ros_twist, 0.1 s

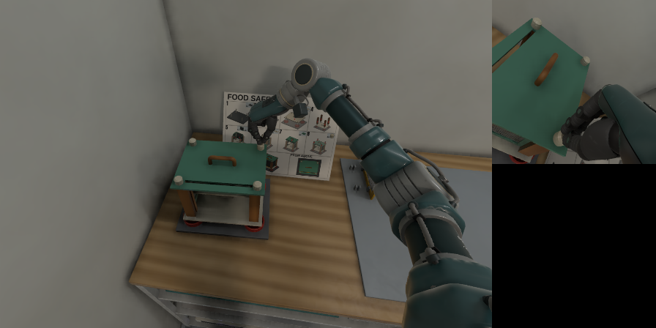R 632 -139 256, 0 0 -100, 32 95 0, 0, tips 15 40 125, 24 51 126, 7 51 126, -10 40 66, -21 39 59. Base. Head -9 48. Camera 133 -16 716, 66 -10 -74, -16 -99 0

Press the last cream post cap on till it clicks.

twist: {linear: {x: -0.003, y: -0.004, z: -0.018}, angular: {x: 0.00, y: 0.00, z: 0.00}}
gripper: {position: 0.000}
thumb: {thumb_x: 0.005, thumb_y: 0.072, thumb_z: -0.029}
index: {index_x: -0.009, index_y: -0.031, index_z: -0.015}
middle: {middle_x: -0.005, middle_y: -0.030, middle_z: -0.020}
ring: {ring_x: 0.000, ring_y: 0.001, ring_z: -0.024}
little: {little_x: -0.002, little_y: 0.005, little_z: -0.015}
cmd_vel: {linear: {x: 0.000, y: 0.000}, angular: {z: 0.00}}
head: {pan: 0.00, tilt: 0.00}
